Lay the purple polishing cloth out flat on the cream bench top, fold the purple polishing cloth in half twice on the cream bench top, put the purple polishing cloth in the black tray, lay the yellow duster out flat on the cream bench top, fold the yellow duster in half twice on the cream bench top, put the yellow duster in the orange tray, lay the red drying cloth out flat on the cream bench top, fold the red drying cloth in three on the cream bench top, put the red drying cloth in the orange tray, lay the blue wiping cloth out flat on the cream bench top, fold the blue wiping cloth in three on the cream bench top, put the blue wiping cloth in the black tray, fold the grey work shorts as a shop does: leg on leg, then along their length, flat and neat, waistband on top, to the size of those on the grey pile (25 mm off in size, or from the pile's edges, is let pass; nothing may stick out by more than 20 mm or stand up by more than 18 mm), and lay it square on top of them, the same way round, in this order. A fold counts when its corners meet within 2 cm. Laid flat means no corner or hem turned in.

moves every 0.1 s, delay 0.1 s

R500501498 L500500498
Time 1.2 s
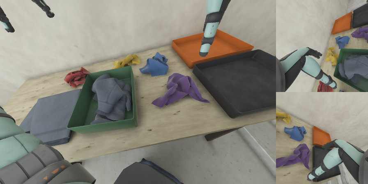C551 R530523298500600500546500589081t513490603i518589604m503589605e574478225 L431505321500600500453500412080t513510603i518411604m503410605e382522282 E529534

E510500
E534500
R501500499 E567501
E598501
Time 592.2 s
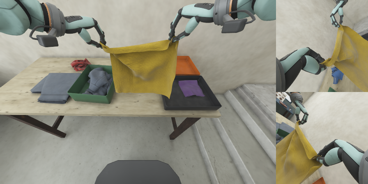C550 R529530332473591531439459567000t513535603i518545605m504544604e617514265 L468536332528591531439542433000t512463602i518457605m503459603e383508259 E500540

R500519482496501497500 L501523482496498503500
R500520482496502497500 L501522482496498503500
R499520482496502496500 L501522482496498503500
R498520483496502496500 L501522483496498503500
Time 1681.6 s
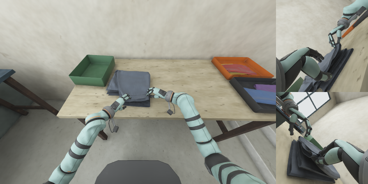C550 R516612338443574535436433538002t513529606i519543606m501542607e581618252 L484613324538574555458567439048t513491604i518430605m504430606e419623230 E500540

R500489500
R500492500t503530488
hold
R500499499
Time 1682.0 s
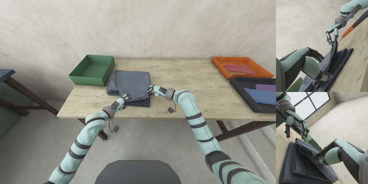C550 R516608339443574535436433538002t512529606i518544606m501543607e582617254 L484613324538574555458567439048t513491604i518430605m504430606e419623230 E500540

hold
hold
R500499499 L502500500499500501500
R499498499 L505499501
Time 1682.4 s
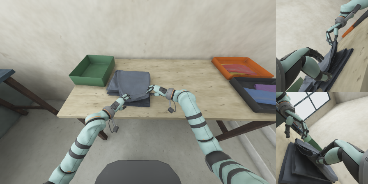C550 R516607339443574535436433538002t512529606i518544606m501543607e583617254 L484613324538574555457567439048t513491604i518430605m504430606e419623230 E500540

R498497500 L507498502498500501500
R498495500 L509498502498500502500
R498494499 L510498503498500502500
R498494499 L510498503497500502500
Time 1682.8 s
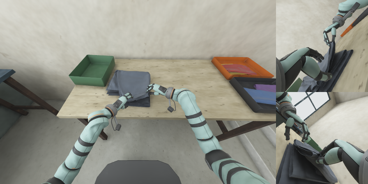C550 R515605339443574535436433538002t512529606i518544606m501543607e582617255 L487612326536577553456564437048t513491604i518430605m504430606e423624232 E500540

R498494499499501500500 L509498503497500502500
R498495500 L509498502497500502500
R498495500 L508498502
R499496499 L506499501499500501500e503499508
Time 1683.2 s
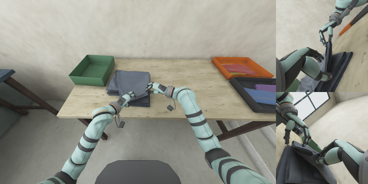C550 R514603339444575535437434539002t512529606i518544606m501543607e582616256 L491611327534580549454560434048t513491604i518430605m504430606e427624237 E500540

hold
hold
hold
L502500501500497500500t500505500i500495500m500495500e505500501
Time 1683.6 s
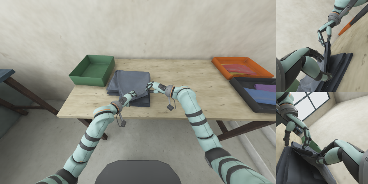C550 R514602339444575535437433539002t512529606i518544606m501543607e583616257 L492611327533581549454559434048t513491604i518430605m504430606e428624239 E500540

L504499502500493500500t500511500i500490500m500490500e512502499
L506499502501490500500t500515500i500487500m500486500e520503497
L508498503501487500500i500490500e525503495
L509498504501485500500e527502496
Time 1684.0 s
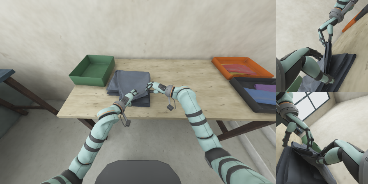C550 R514602339443575535437433539002t512529606i518544606m501543607e583616257 L494611329527580553462559429073t512504605i518418606m504418606e433625238 E500540

L509498504501485499500e526501497
L509498503501485499500e525500499
L508498504502486500500e523498501
L507498505502487500500e519497504
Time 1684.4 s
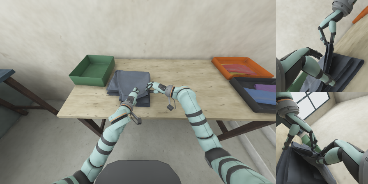C550 R514602339443575535437433539002t512529606i518544606m501543607e582616257 L498610331515580559480561423079t513507604i518415606m504415606e444625237 E500540

L505499506501488500500e515497508
L503500508500489500500e511496512
L502500509500489500500e509496514
L501500509500489500500e508495514
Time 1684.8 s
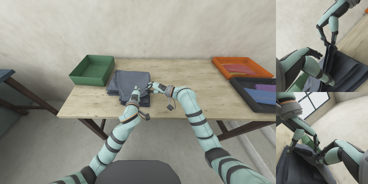C550 R514602339443575535437433539002t512529606i518544606m501543607e582616257 L499609335504579561494561421079t513507604i518415606m504415606e451624240 E500540

L501501509500491500500e507495515
L501500509500495500500e502495515
L499499509500498500500
L498500509e496496514
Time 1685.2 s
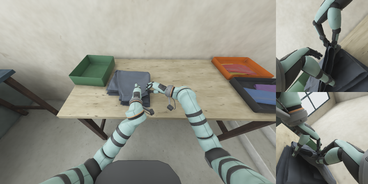C550 R514602339443575535437433539002t512529606i518544606m501543607e582616257 L499609340498579561503561421079t513507604i518415606m504415606e453622246 E500540

L499500509
L499500510e493496514
L499501509
L499501507e494496512
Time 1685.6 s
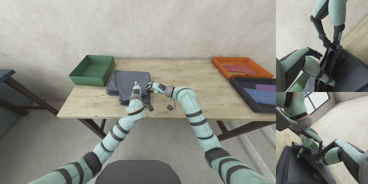C550 R514602339443575535437433539002t512529606i518544606m501543607e582616257 L499609345497579561503561421079t513507604i518415606m504415606e451621252 E500540

L499500505t500499500
Le496498507
hold
hold
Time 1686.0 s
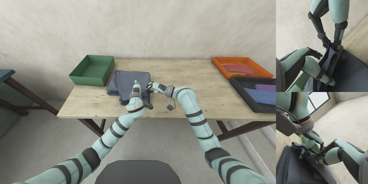C550 R514602339443575535437433539002t512529606i518544606m501543607e582616257 L499609346497579561503561421078t513506604i518415606m504415606e449619256 E500540

L498499498503501500500t500496501i500501500m500502500
L497499497506503500500t500491501i500507500m500507500e482500503
L496498496509506500500t500488500i500511500m500511500
L496498496512507499500i500510499m500510499
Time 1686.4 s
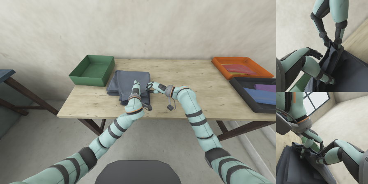C550 R514602339443575535437433539002t512529606i518544606m501543607e582616257 L498608346499575566500566425068t513501605i518420606m504420606e445619256 E500540

L496498495513507499500t500498500i500501500m500501500
L496498495512508500500t499500500i500499500m500501500
L495499496510508500500t500497500i500503500m500501500
L494499497507509499500t500487499i500510499m500505499
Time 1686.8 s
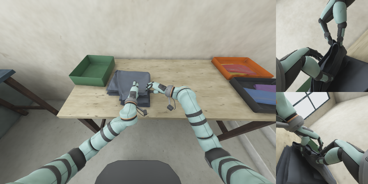C550 R514602339443575535437433539002t512529606i518544606m501543607e582616257 L497606345508562578493578438058t513496605i518425606m504425605e433620255 E500540

L492498498504509499500t500500499i500500499m500502500
L491499499502509499500t499502500i500498500e473492506
L491499499502509499500t499505500
L491499499502509500500t499503500
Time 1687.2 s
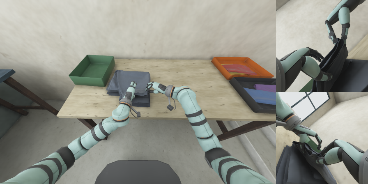C550 R514602339443575535437433539002t512529606i518544606m501543607e582616257 L494605344520557580486582445052t513493604i518428605m504428605e422617256 E500540

L491499500501509500500
L491499500501508500500
L491499500501505500500
L491499500t500499500
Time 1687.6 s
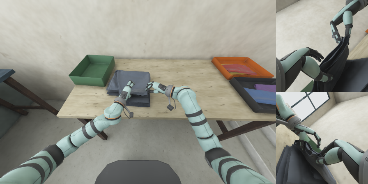C550 R514602339443575535437433539002t512529606i518544606m501543607e583616257 L490605344529556578479583448055t513495604i518428605m504428605e412613257 E500540

L491499500
R500500499 L492499500
L492500500
L492500501t499499500
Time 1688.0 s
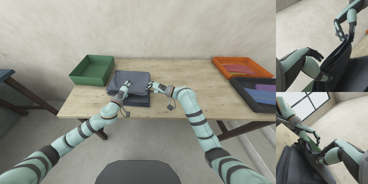C550 R514602339443575535437433539002t512529606i518544606m501543607e583616257 L486604344530556577479583448054t513495604i518428605m504428605e407611256 E500540

L494499500t499498500
L496500500
L497501500
Lt500499500
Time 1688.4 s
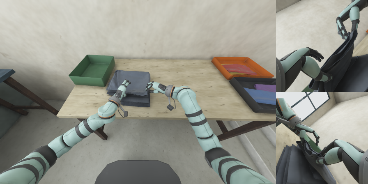C550 R514602339443575535437433539002t512529606i518544606m501543607e583616257 L484604345530556578479583448053t512493604i518428605m504428605e406611256 E500540

L500500499
hold
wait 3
L498499499498502501500
L496498499496504501500
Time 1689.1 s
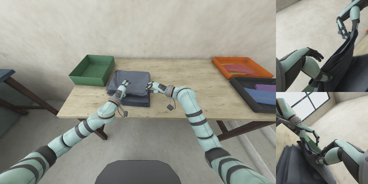C550 R514602339443575535437433539002t512529606i518544606m501543607e583616257 L484604345530556578479583448053t512493604i518428605m504428605e406611256 E500540

L495497500496505501500
L495497500496505501500
hold
hold
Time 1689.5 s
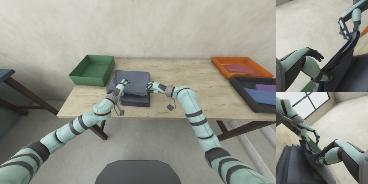C550 R514602339443575535437433539002t512529606i518544606m501543607e583616257 L482602345534561572474579445053t513493604i518428605m504428605e400605260 E500540

L500501499500500501500
Lt501500500
Lt500501500
hold
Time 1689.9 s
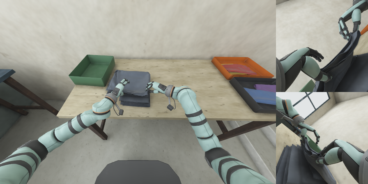C550 R514602339443575535437433539002t512529606i518544606m501543607e583616257 L482603345534561571473579445053t513494604i518428605m504428605e399604260 E500540

Lt500496500i500503500m500503500
L500502497t500495500i500505500m500505500
L499505495t500495500i500505500m500505500
L498506495t500495500i500505500m500505500e497499497
L498505496i500505500m500505500
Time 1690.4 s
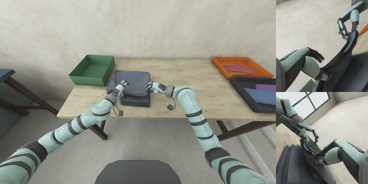C550 R514602339443575535437433539002t512529606i518544606m501543607e583616257 L482604344534562571473579445044t513489604i518433605m504433605e399605259 E500540

L499505496t499496500i500505500m500505500
L499505496t499496500i500505500m500505500
L499504495t499496500i500505500m500505500
L498504495t500496500i500505500m500505500
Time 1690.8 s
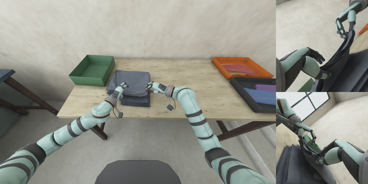C550 R514602339443575535437433539002t512529606i518544606m501543607e583616257 L481606342534561571473579445033t513485605i518439605m504439605e398605257 E500540

L498504495t500496500i500505500m500505500
L499504496t500495500i500505500m500505500
L500503497t500495500i500505500m500505500
Lt500495500i500505500m499505500
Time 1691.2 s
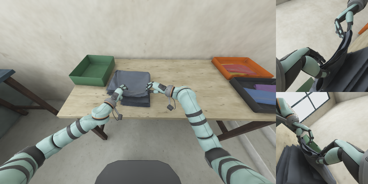C550 R514602339443575535437433539002t512529606i518544606m501543607e583616257 L480607341534561571473579445023t513480605i518445605m504445605e398606255 E500540

Lt500495500i500505500m499505500
Lt499495500i500505500m500505500
Lt499494500i500506500m500506500
Lt500494500i500506500m500506500
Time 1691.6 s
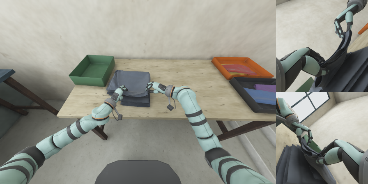C550 R514602339443575535437433539002t512529606i518544606m501543607e583616257 L481607341534561571473579445011t513475605i518451606m503451606e398606255 E500540

Lt500494500i500506500m500506500
Lt500493500i500507499m500506500
Lt500492499i500508498m500507499
Lt500491498i499506498m500504498
